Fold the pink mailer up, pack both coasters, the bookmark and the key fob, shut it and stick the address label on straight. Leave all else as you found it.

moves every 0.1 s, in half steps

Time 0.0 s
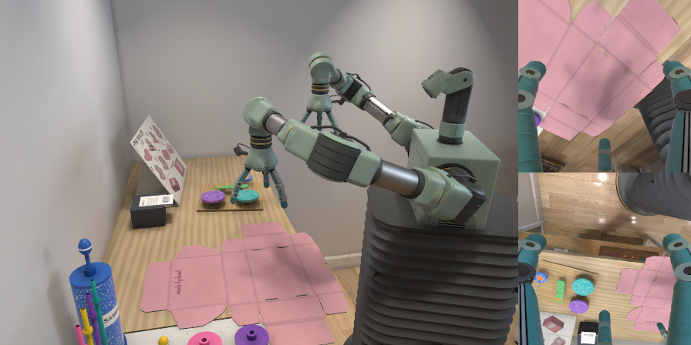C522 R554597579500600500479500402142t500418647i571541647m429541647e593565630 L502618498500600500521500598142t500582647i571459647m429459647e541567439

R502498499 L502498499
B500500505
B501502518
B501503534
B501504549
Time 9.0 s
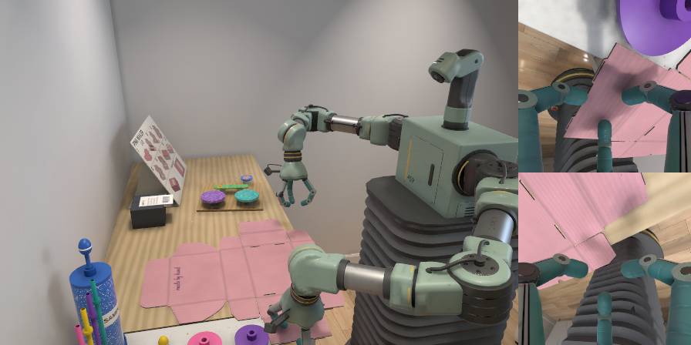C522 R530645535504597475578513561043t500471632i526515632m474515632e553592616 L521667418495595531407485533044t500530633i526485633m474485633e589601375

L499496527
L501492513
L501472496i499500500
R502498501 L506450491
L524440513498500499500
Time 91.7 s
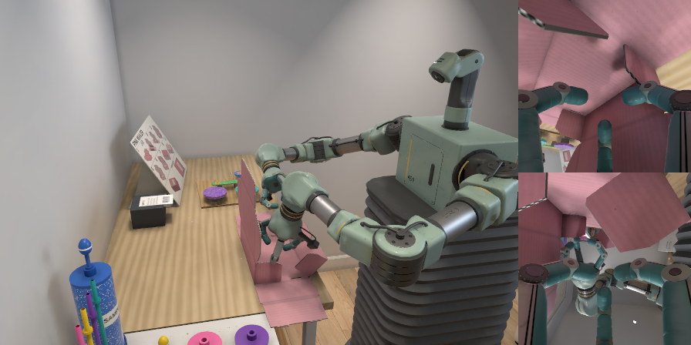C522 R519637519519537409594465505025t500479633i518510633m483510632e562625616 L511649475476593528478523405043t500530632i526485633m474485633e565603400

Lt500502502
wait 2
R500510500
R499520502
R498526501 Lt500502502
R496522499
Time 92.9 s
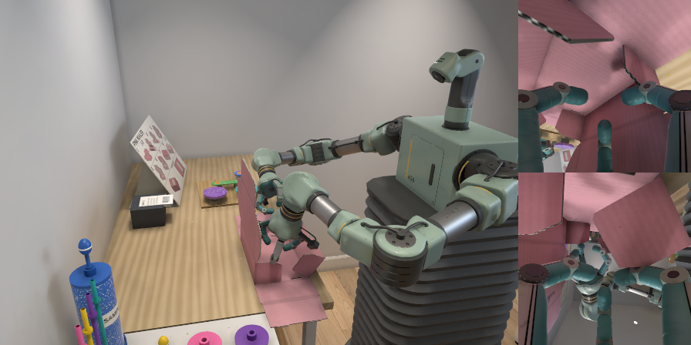C522 R515641518519538409593464505023t500479633i513513631m482510632e560627613 L511649475475593528477523405043t500529632i526485633m474485633e565603400

R468510489502504494500
R467514491502504492500i508498503
R467518493503506490500
R471522494503506490500i509497503
R475524493501506490500i510497503
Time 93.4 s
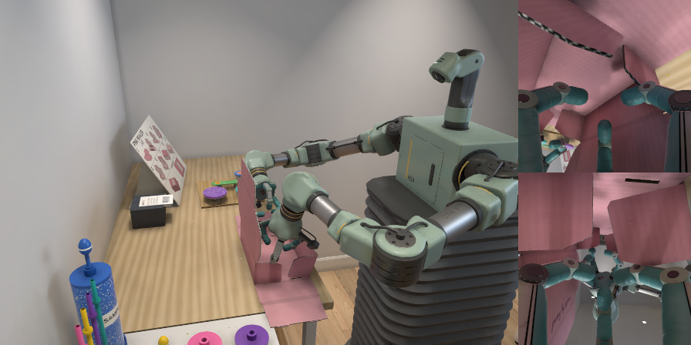C522 R507643517519538409591458501023t500479633i513513632m482510632e556626608 L511649474476593528478523405043t500529632i526485633m474485633e565603400

R479526494500504492500i511497503
R483524493502502494500i512497503
R491520495501502496500i513497503
Ri514497503
Rt500496501i515496503
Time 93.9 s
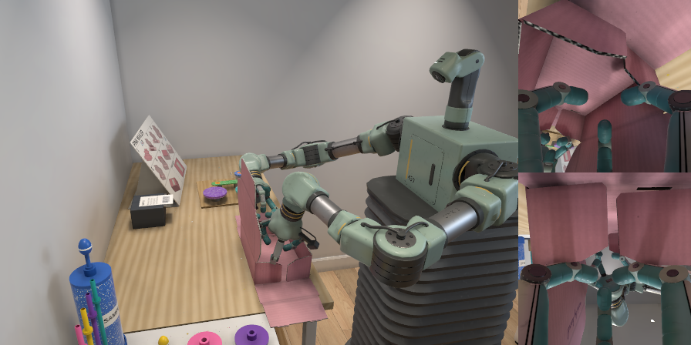C522 R503645516519538409588453499020t500483631i514510631m482510632e554626605 L511649474475593529477523405043t500529632i526485633m474485633e565603400

Rt500495502
Ri515498504
Rt500494502i515500504
Rt500494503i516501505
Rt500494503 L502498501t500507506i505497504m495497504
Rt500494503i516502505 L501472502t500509507
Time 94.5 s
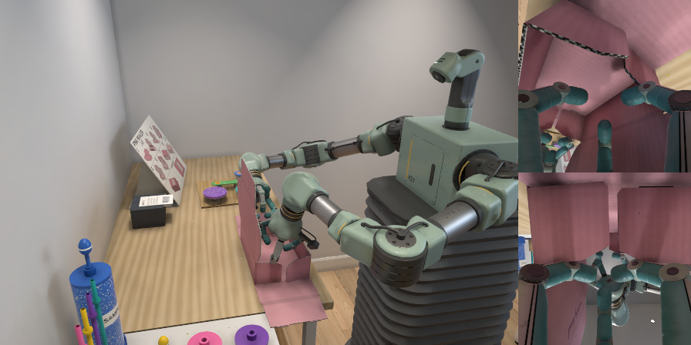C522 R503645516519538409589453499022t500481632i516508632m482510632e553626605 L512649474476593529477523405044t500530633i526485634m473485634e565603400

Rt500494503 L504448486508492494500t500509506
Ri516502504 L508434461516484488500t500505501
Rt500493503i515502504 L520434425523472477500t500499497
L530440396529464468500t500497497
L533454376528462464500t500498499
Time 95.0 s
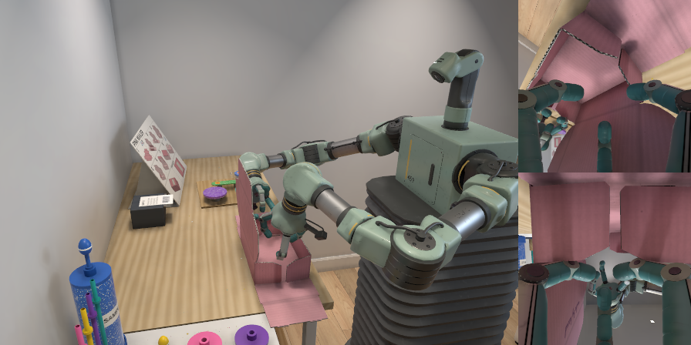C522 R503645516518538409589454499024t500480633i518509633m482510632e553626605 L515637464482591537495536407055t500536637i530483637m469482637e571599392

Ri514502503 L535474369521466466500
L531502370511474474500
Ri514503504 L525534376500486484500
R506522500 L519564397
Ri513502504 L514588425499500498500
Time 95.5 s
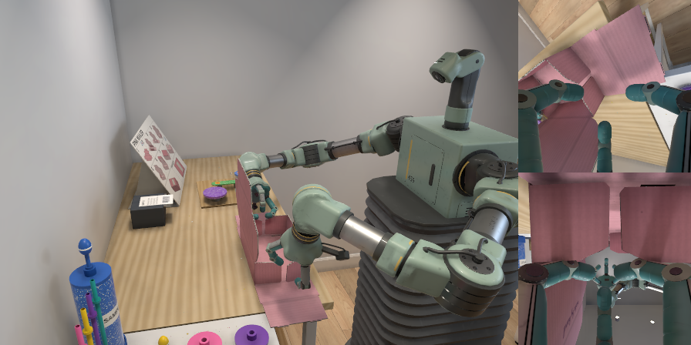C522 R503644516518539410589454499025t500479633i518510633m482510632e553626605 L521639436491590542518543412054t500536637i530483637m469482637e586600377

L512600454504500501500
Rt500495501 L510602472508500502500
L508594486
L503582495504500501500
Rt500495502i512501503 L501566504
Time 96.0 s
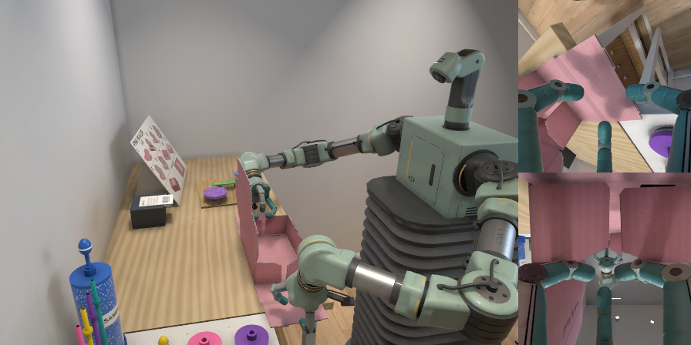C522 R503645516518539410589454499025t500479632i518511633m482510632e553626605 L523661429491588546518547413054t500536637i530483637m469482637e593611375

L496550515
L497530518
L498514514
Ri512500503
Rt500496503
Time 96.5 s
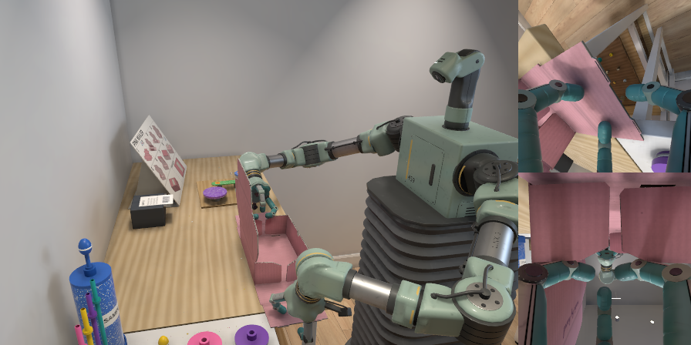C522 R503645516518539410589454499025t500479632i518511633m482510632e553626605 L523668431491588546518547413054t500536637i530483636m469482637e593615376

hold
hold
Li501499501
Ri511499502 L498500506
L497502512i502499501
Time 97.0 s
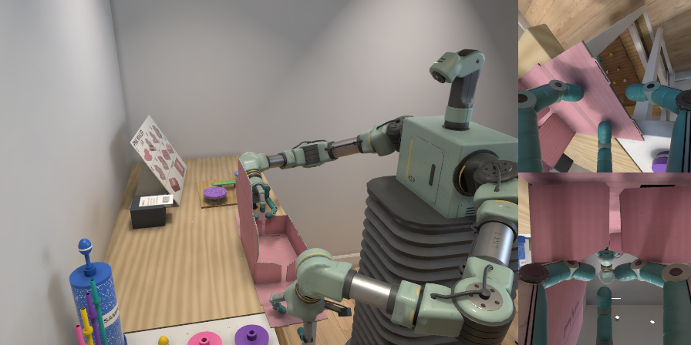C522 R503645516518539410589454499025t500479633i518511633m482510632e553626605 L523668432491588546518547413054t500536637i530483637m469482637e593615376

L494502521i502499501
L494500529
L495494534
Rt500496501 L497476528m499499501
L496454522
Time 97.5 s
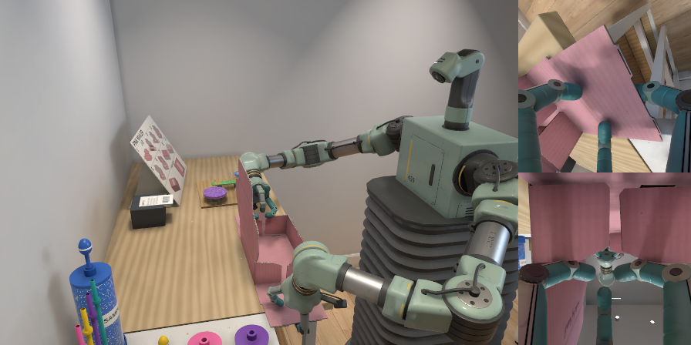C522 R503645516518538410589454499024t500480633i517511632m482510632e554626605 L521666437491588546518547413056t500536637i532482637m469482637e590616378

L497434518498500499500i499500500
Rt500495502i511499503 L496426524496500499500m500501500
L495420534
L492418544
L492420554
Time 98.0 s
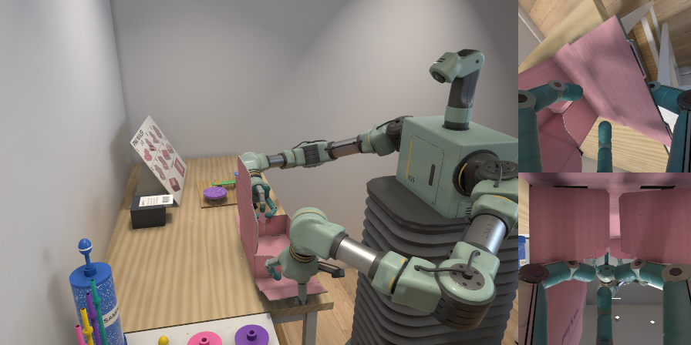C522 R503645516518539410589454498024t500480632i517510632m482510632e554626605 L520650444491589544518545413056t500536637i531482637m469483637e585608380

Rt500494502 L490426561
L490434568t500498499
L489444572
Ri511499503 L489454572
Ri510498503 L490460561t500497499
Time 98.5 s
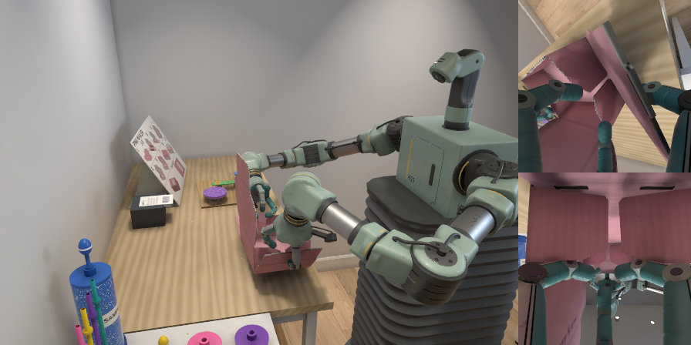C522 R503644516518539410589455498026t500479632i518510633m482510632e554626605 L518637458491589544518545413056t500537637i531482637m469483637e575602387

L496456522504500501500
L505456474508500502500
Rt500496503i510499503 L511468420512500503500
L517492389514500504500
L519514375516500502500
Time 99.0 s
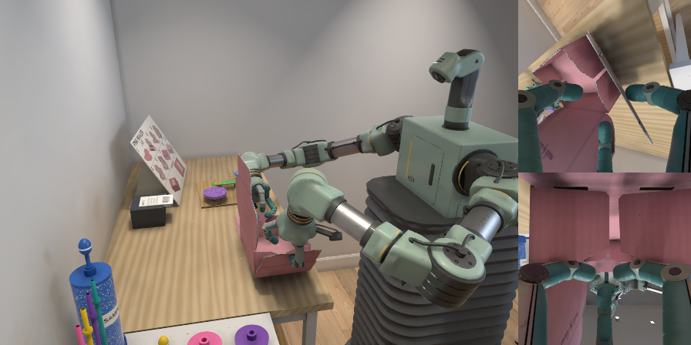C522 R503645517518539410589455498024t500480633i518509633m482510632e554626605 L519630450490586549517550415055t500535637i531482637m469483637e580599382

L522530380518500503500
Rt500495502 L520546394516500502500
Ri510500503 L517560407514500504500t500501501
L511566426510500503500
L508560446506500502500
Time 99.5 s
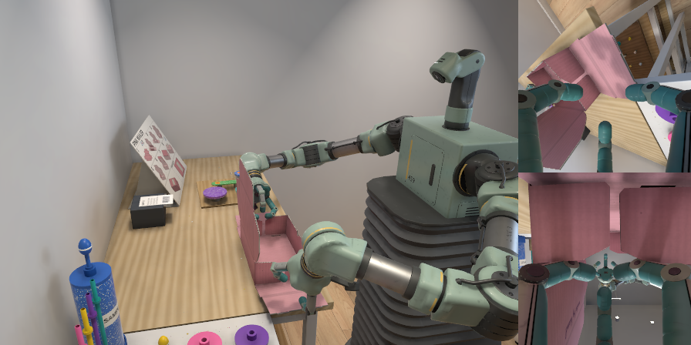C522 R503645516518539410589454499024t500480633i518509633m482510632e554626605 L523642426488579560516561422055t500535637i531482637m469483637e596606372

L504540470
Rt500494502
L500502500500500500500
hold
Ri510501503
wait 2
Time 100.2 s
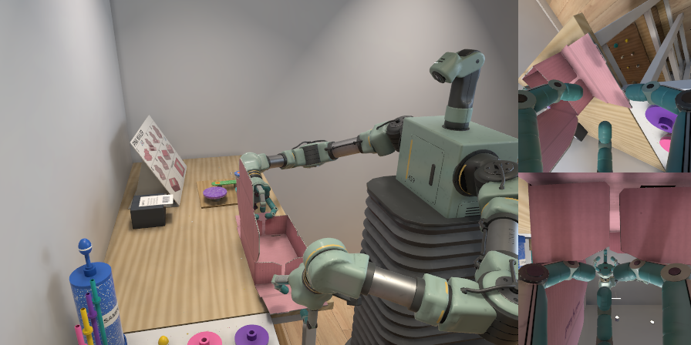C522 R503645516518538409589454499024t500480633i517510633m482510632e554626605 L523646423488579560516562423055t500535637i531482637m469483637e598608371

hold
L499496504
hold
hold
hold
Rt500494502 L506524491512500503500t500497497i496503495m504502495
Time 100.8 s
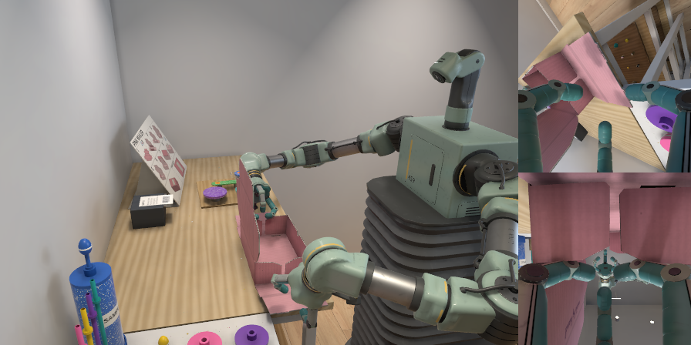C522 R503645516518538409589455499024t500480633i517510633m482510632e554626605 L523646423488579560515562423055t500535637i531482637m469483637e598608371

L513552483524500504500t500495495
L518584472532498504500t500496496i496503496m504502496
Rt500494502 L516594473531500506500m502501499
L510600484529500506500
L506594502523500506500
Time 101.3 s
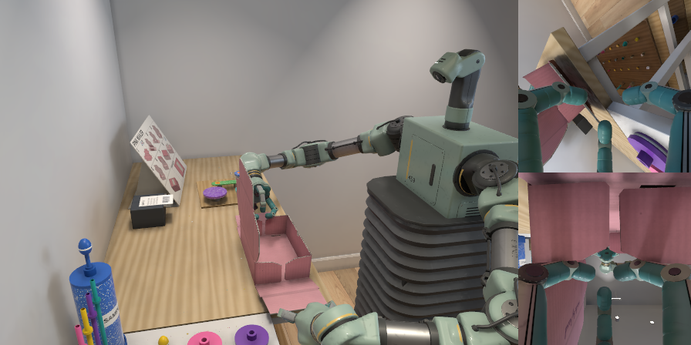C522 R503645516518539410589455498024t500479632i517510633m482510632e554626605 L526664419485563576513578439045t500531633i526485632m474485632e604619371

Ri510501502 L501572519515498504500t500499501i495503498m505503498
L498546531t500499500i499500500m501500500
L495514534t500498499i496502498m504502498
L493488535t500500499i502499501m498499501
Ri510501503 L492460531i502499501m498499501
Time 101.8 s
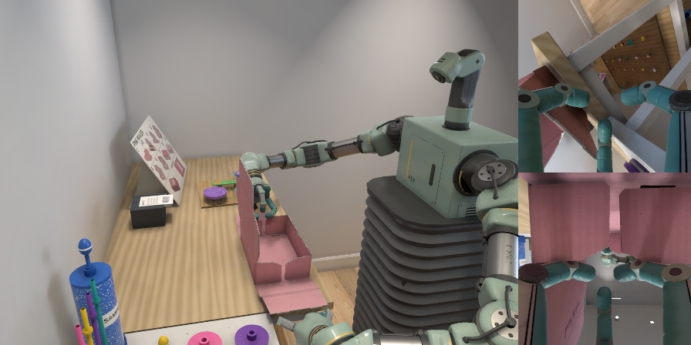C522 R503645516518538409589455499024t500479632i517510632m482510632e554626605 L525671425483559579512581443040t500530632i524486632m476486632e604626374

L492440531
L491428535
L489424547
L484428560498500499500
L481436571496502499500
